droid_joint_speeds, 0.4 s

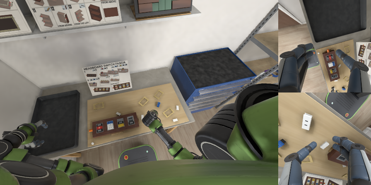R joints -23 -22 106 -38 -71 -92, 351 -166 102, 9 10 -99, -59 81 3, 41, tips 0 -30 145, 12 29 147, -12 28 147. L joints 58 -6 139 45 -102 121, 335 464 381, 20 14 -97, 93 -33 14, 59, tips 0 39 145, 12 -38 147, -12 -38 146. Torso joints 840. Base. Head -14 59. Camera 97 -16 1010, 50 -12 -86, -24 -97 0

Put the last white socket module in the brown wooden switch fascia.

[0.38, 0.02, -0.17, -0.04, -0.10, 0.36, 0.67, 0.000, 0.000, 0.000, 0.000, 0.000, 0.000, 0.000, 0.000, 0.000, 0.00, 0.00, 0.00, 0.00, 0.00, 0.00, 0.53, 0.000, 0.000, 0.000, 0.000, 0.000, 0.000, 0.000, 0.000, 0.000, 0.000, 0.000, 0.000, 0.000, 0.00, 0.00]
